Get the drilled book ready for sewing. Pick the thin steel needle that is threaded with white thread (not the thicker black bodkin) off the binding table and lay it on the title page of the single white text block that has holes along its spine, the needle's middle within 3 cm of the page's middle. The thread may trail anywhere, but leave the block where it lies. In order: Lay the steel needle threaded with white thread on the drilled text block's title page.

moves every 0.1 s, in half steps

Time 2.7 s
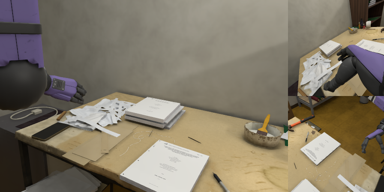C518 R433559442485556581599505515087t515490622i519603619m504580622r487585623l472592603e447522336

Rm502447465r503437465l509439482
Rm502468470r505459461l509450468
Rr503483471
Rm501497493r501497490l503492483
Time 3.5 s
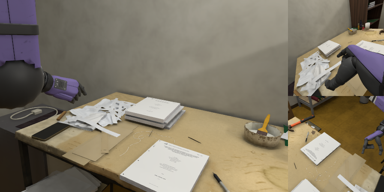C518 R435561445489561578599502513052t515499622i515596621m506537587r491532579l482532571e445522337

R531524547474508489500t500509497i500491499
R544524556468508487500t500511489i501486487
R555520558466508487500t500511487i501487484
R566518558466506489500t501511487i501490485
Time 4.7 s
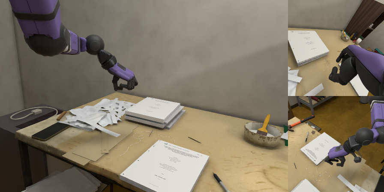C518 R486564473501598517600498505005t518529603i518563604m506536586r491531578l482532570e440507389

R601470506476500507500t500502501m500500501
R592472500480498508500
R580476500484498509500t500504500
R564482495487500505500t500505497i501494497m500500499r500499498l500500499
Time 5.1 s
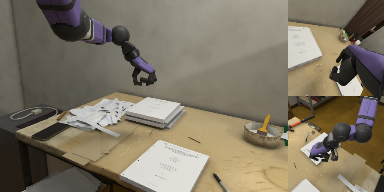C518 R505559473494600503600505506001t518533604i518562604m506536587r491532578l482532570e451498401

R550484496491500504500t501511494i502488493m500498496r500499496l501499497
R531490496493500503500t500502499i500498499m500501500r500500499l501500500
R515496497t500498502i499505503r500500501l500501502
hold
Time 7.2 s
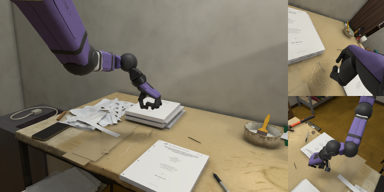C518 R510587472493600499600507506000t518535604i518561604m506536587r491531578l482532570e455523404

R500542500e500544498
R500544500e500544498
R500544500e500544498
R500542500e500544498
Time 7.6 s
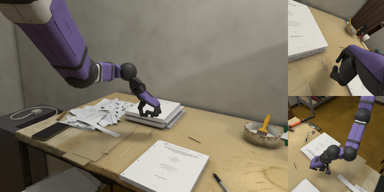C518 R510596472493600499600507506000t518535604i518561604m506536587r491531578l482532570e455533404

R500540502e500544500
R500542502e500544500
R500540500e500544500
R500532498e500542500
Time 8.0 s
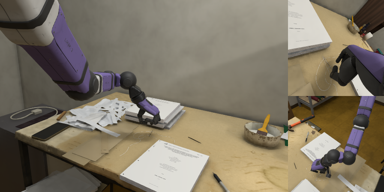C518 R510604472493600499600507506000t518535604i518561604m506536587r491531578l482532570e455542404

R500520500e500528500
R500510502
hold
hold
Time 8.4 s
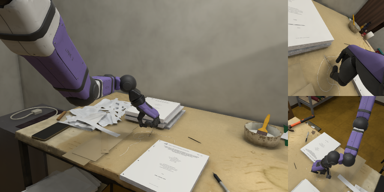C518 R510608472493600499600507506000t518535604i518561604m506536587r491531578l482532570e455545405

hold
R511518506
R520534514502500500500
R516538511
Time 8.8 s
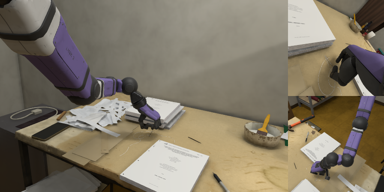C518 R512612474493600500600507506000t518535604i518561604m506536587r491531578l482532570e457545405

R507534504
R502526500
R502516500
R502510502
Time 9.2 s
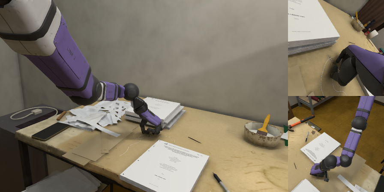C518 R513617474493600500600507506000t518535604i519561604m506536587r491531578l482532570e457545405

R500510502
hold
R498508500
hold
Ri499503503
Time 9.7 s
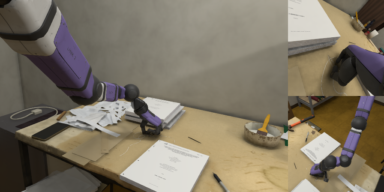C518 R514618475493600501600507506000t518535604i519559602m506536586r491531578l482532570e458545405

R496506499t500504500i500499502
Rt500505500i500497501
hold
Rt500503500i501497500
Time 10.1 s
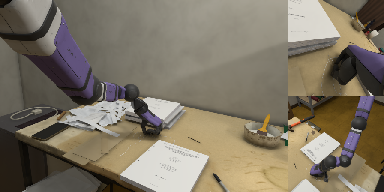C518 R514618475493600501600507506000t518539603i519556602m506536586r491531578l482532570e458545405

Ri501497500
Rt500502501i500497500
Rt500502501i500497500
Rt500502501i500496500
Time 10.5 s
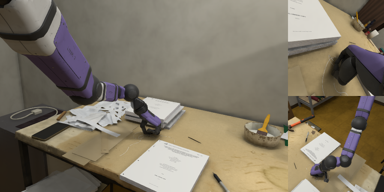C518 R514618475493600501600507506000t517541603i520553602m506536586r491531578l482532570e458545405

Rt500502501
Rt501500500i500499499r500500499
Rt501504498i501496497m500499497r500499497l501499498
Rt501507496i501493495m500498496r500499496l501499496
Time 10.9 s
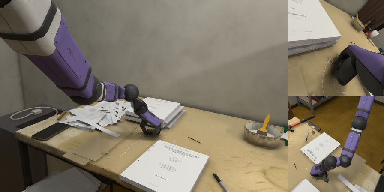C518 R514618475493600501600507506000t518541602i520551602m507536585r492531577l482532569e458544405

Ri501494496m500498496r500499496l502499496
Rt501504498i501496497m500498496r500499496l502499496
R501502496t500503499i499498499m500498496r500499496l501499496
R501496496m500499496r500499496
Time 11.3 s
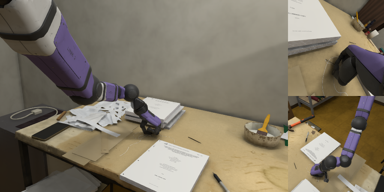C518 R514618475493600500600507506000t517541603i520551601m507533580r492530573l483531564e458545405

R499492496r500499496l500500498
R498490500t501505498i501496498m500500498r500500497
R500492502t501505498i501496497m500500497r500500497
R502492500t501505497m500500497r500500497l501500499
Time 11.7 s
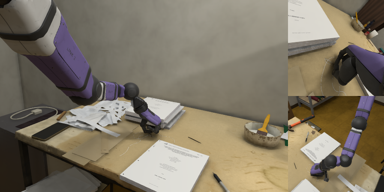C518 R513616474493600500600507506000t517542603i521550602m507533577r492529570l483531562e457545405

R502490500t501506497i500495496m500500497r500500496l501500498
R500488500t502507496m500500497l501500498
R498486502m500500496r500500496l501500498
R500484500r500500496l500500498
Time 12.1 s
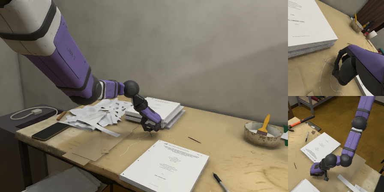C518 R514614474493600500600507506000t516542603i521550601m507533573r492529567l483531559e457545405

R500484500m500500497r500500496
hold
Rr500500497l501500499
hold
hold
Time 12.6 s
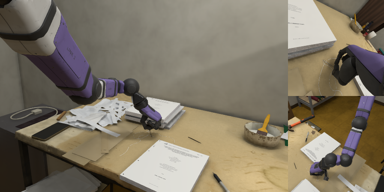C518 R513612474493600500600507506000t516542603i521550601m507533571r493529564l483530556e457544405

R502502500500494500500i500496497r499500500l500500501
R502506500500486500500t502502498i499500499m500500506r499500503l500501504
R500508498500478500500t501496500i498507502m500501511r499501510l500501511
R498508498500474500500t501493502i498510503m500503514l500502512
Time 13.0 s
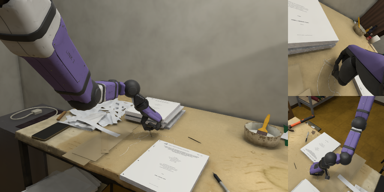C518 R514613474493600499598507518000t517540603i520554602m507533578r492529570l483531562e457548402

R498508498500472500500
R500508500500474500500t500496501m499503506r500501503l500501506
R500508500500478500500r500501503
R500508500502480500500
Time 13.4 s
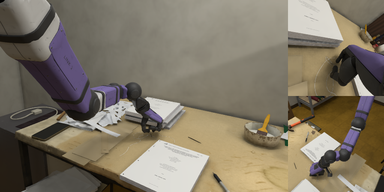C518 R514615474493600498593507535000t517535604i518561604m506537586r492531577l482532570e458553395

R500508500502484500500m500500501
R500508498500490500500
R502508502
R502510500500498500500
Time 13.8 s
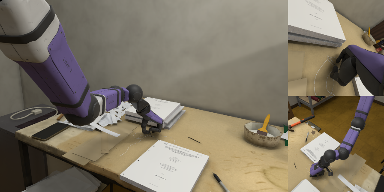C518 R514617474493600497591507542000t517535604i518561605m506537587r492531578l482532570e458555392

R500514500
R500514500
hold
hold
Ri499503502
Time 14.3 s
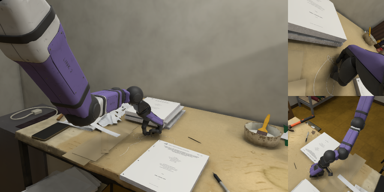C518 R514618474494600498591507542000t517535604i519559603m506536587r492531578l482532570e458555392

hold
Rt500504500i500498502
Rt500505500i500497501
hold
Rt500503500i500496500
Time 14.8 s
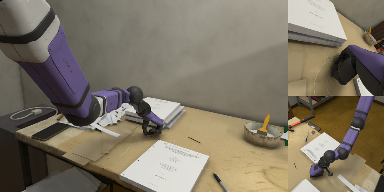C518 R514618475494600498591507542000t517539604i519556603m506536587r492531578l482532570e458555392

Rt500502500i500496500
hold
R498506498t501497500i501496499
Ri501496499
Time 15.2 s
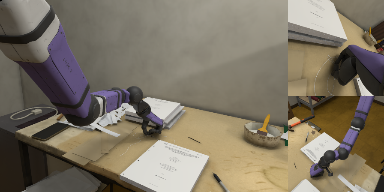C518 R514618475494600498590507542000t517539603i520552602m506536587r492531578l482532570e458555392

Rt501501499i501498498m500500499r500500499
Rt501506498i501496497m500498496r500499496l501500497
Rt501509497i501494496l502499496
Rm500498496r500499496
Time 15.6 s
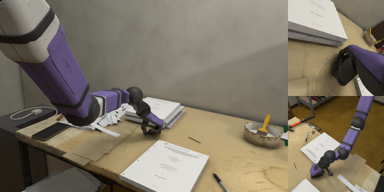C518 R514618474493600497590507542000t518541602i521550601m506535583r492530575l483531567e458555392

Rm500498496r500499496l502499496
Ri501494496m501498496r500499496l501499496
R500500498t501505498i501496497m501499496r500499496
R500496498t501504499i501498498m500499496r500499496l501500498
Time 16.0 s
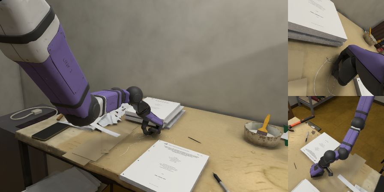C518 R514618474493600497590507542000t517541603i520550601m507533579r492529571l483530563e458555392

R500492500m500500497l500501499
R500490502i501497498r500500497l500501500
R500490502t501505498i500496498
R500494500t501505497i500495497m500500499r500500498l500501500
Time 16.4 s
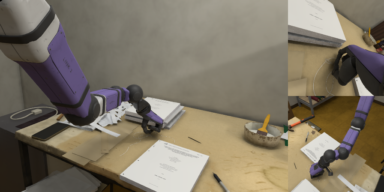C518 R514616474493600497590507542000t517541603i521551602m507533576r492529569l483531561e458555392

R500492500t501506497m500500498r500500497l501500499
R500488502m500500497
R500484502t501507496m500500497r500500497l501500498
R500482500i501495496m500500497r500500496
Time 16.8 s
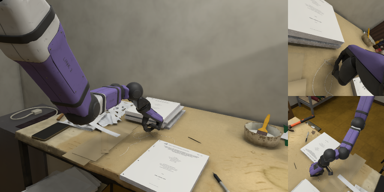C518 R514613475493600497591507542000t517541603i520551602m507533573r492529567l483531559e458555393

R500484498t502507496m500500497l500500498
Rr499500497
Rt502507496m500500498r499500497
Rl501500499
hold
R500502500500496500500t501506497m500500501r500500499l500500501
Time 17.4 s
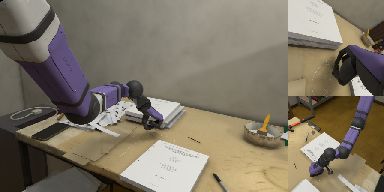C518 R514612474493600497591507542000t517542603i521551601m507533570r492529564l483531557e458555393

R500504500500488500500t501501499i499500499m500500507r500500503l500500506
R500508500500478500500t501495502i498507502m499501511r499502510l500501510
R500510500500472500500t501493501i498510503m499502513l500501508
R498510500502468500500t500494502m500501508r500501506l500501505
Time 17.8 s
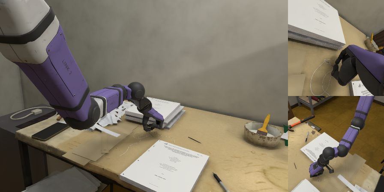C518 R514613475494600496583507555000t518538604i519556603m506534580r491530573l482531564e459557389

R498510498502470500500t500496500m500501505r500501503l500501502
R498510498500476500500m500501503r500501503l500501502
R500510502500482500500r500501504l500501505
R500510502502488500500m500502501
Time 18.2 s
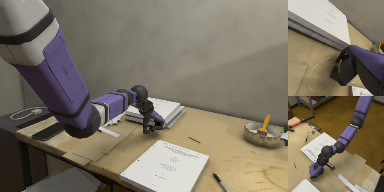C518 R513615475495600495572507569000t518534604i519561604m506535586r491531577l482532567e460560383

R500512500m500501501r500500501
R500512500m500501501
R500512502
R500510500
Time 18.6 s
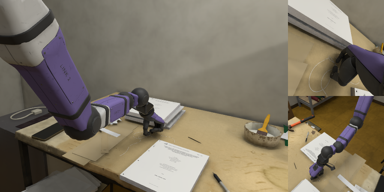C518 R514618475495600496570506571000t518534604i519560603m506536587r492531578l482532570e461561382

R498510498i499501501
Ri499502502
R496508497498500502500i499503503
hold
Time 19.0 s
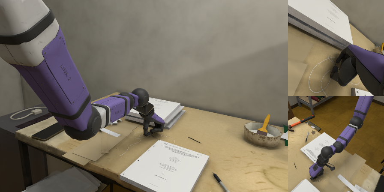C518 R514618475495600496570507571000t517534604i519559602m506536587r492531578l482532570e461561382

Rt500501500i499504503
Rt500503500i499501502
Rt500505500i500497501
Rt500505500
R497508495t500504500i500497501
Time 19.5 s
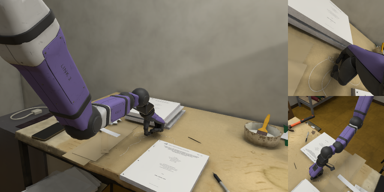C518 R514618475495600496570507571000t517538604i519557603m506536587r492531578l482532570e461560383

Ri500496500
Rt500502500
Rt500497500i500496499
Ri501496499
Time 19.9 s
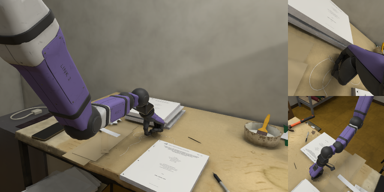C518 R514618475494600496570507571000t517540603i520553602m506536587r492531578l482532570e461561382

Rt500498501i500498500
Rt500502500i500499499m500500499r500500499
Rt501505499i501497498m500498496r500499496l501499497
Rt501507497i501495496l502499496
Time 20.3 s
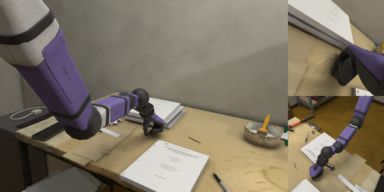C518 R513618475494600495570507571000t517540602i520551601m506536586r492531578l482532570e461560383

Rt501506498i501495497m500498496r500499496
Rm500498496r500499496l502500496
Rt501506498m500498496r500499496l501499496
Rm500499496r500499496l501499496
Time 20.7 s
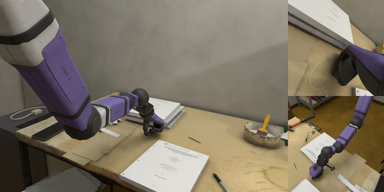C518 R513618475494600495570507571000t517541602i520551601m506533581r492530574l483531565e461561382

R500502500t501503500i501497499m500499496r500499496l501499496
R500498500r500499496l500500498
R502492500
R502490500t500504499i500497498m500501499r500501498l500501502
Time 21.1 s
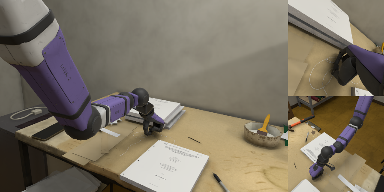C518 R514618475494600495570507571000t518541603i521550602m507532577r492529569l483530560e461560383

R500490500m500501500
R500492500
R500492500i500497497
R502488500r500500499
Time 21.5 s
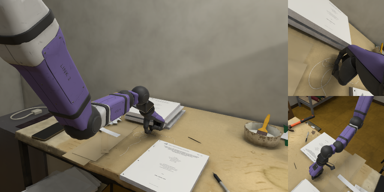C518 R514616475494600495570507571000t517541604i521551602m507533577r492530570l483531561e461560383

R500486500t501505497
R500484500m500500499r500500497l501500500
R500484500t502506496i500496497m500500497r500500496l500500499
R500488500m500500496r500499496l500500498
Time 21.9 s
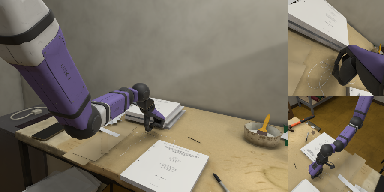C518 R514612475494600495570507571000t517541603i521551602m507533576r492530569l483531561e461560383

Rt502507496i500495496m500499496r499499496l500500498
Rm500499497r499500496l501500498
Rm500500497
R500502500500496500500t502506497i501496497m500500499r500500498l501500500
